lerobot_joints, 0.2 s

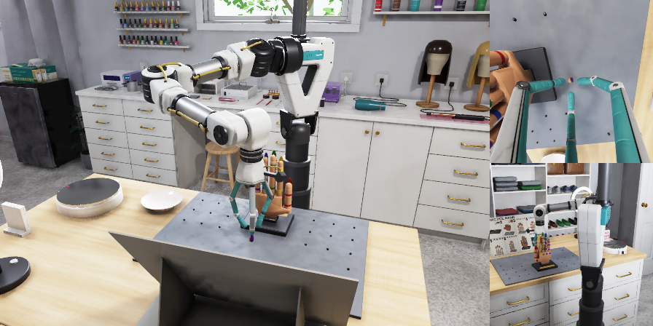R joints 59 79 -69 99 -97 82 -78, 438 -433 60, 0 0 -100, 12 -99 0, 28, tips 0 -21 199, 18 10 199, -18 10 199. Torso joints 444. Base. Camera 1187 -799 611, -83 39 -40, 42 91 -1
{"j1.pos": 59.3, "j2.pos": 79.0, "j3.pos": -68.9, "j4.pos": 98.5, "j5.pos": -97.4, "j6.pos": 81.6, "j7.pos": -77.7, "grip.pos": 16, "thumb_x.pos": 0.0, "thumb_y.pos": -20.5, "thumb_z.pos": 199.2, "index_x.pos": 17.9, "index_y.pos": 10.4, "index_z.pos": 199.4, "middle_x.pos": -18.0, "middle_y.pos": 9.9, "middle_z.pos": 199.2, "t1.pos": 444.3, "forward.pos": 0.0, "left.pos": 0.0, "turn_left.pos": 0.0}

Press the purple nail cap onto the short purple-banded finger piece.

{"j1.pos": 59.0, "j2.pos": 79.0, "j3.pos": -69.0, "j4.pos": 98.6, "j5.pos": -97.4, "j6.pos": 81.1, "j7.pos": -77.6, "grip.pos": 16, "thumb_x.pos": 0.0, "thumb_y.pos": -20.6, "thumb_z.pos": 199.2, "index_x.pos": 17.3, "index_y.pos": 9.9, "index_z.pos": 199.4, "middle_x.pos": -17.2, "middle_y.pos": 9.7, "middle_z.pos": 199.1, "t1.pos": 444.3, "forward.pos": -0.1, "left.pos": 0.1, "turn_left.pos": 0.0}
